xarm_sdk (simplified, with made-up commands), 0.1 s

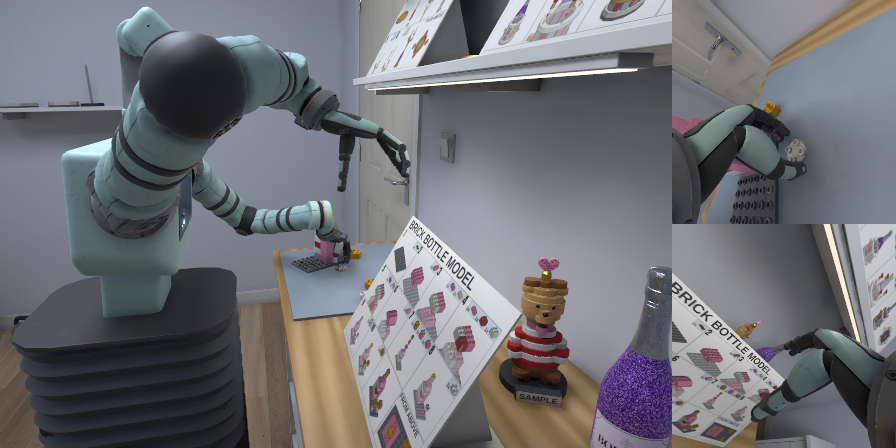R 413 -265 383, 16 -27 -95, 93 -27 23, 81, tips 13 -10 103, 18 89 104, 3 89 105. L 476 259 29, 2 2 -100, -66 -75 -3, 42, tips 13 -12 104, 18 -66 105, 3 -66 105. Base. Camera 228 -883 504, 19 94 -29, 98 -20 -2
right.set_servo_cartesian([412.9, -265.4, 383.1, 166.1, 12.2, 70.9])
right.set_gripper_position(850)
right.move_thumb(12.7, -10.3, 103.3)
right.move_index(17.8, 89.0, 104.3)
right.move_middle(3.4, 89.5, 105.3)
left.set_servo_cartesian([476.0, 259.1, 28.6, -178.5, 0.0, -41.0])
left.set_gripper_position(438)
left.move_thumb(12.8, -12.1, 104.4)
left.move_index(17.6, -66.2, 105.4)
left.move_middle(3.4, -66.2, 105.3)
base.move(0.0, 0.0, 0.0)

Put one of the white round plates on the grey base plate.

right.set_servo_cartesian([412.8, -265.2, 383.2, 166.0, 12.2, 70.9])
right.move_thumb(12.6, -10.2, 103.3)
left.set_servo_cartesian([475.6, 258.6, 22.1, -178.6, 0.0, -41.3])
left.set_gripper_position(437)
left.move_thumb(12.6, -12.2, 104.4)
left.move_index(17.9, -66.8, 105.1)
left.move_middle(3.4, -66.7, 105.4)
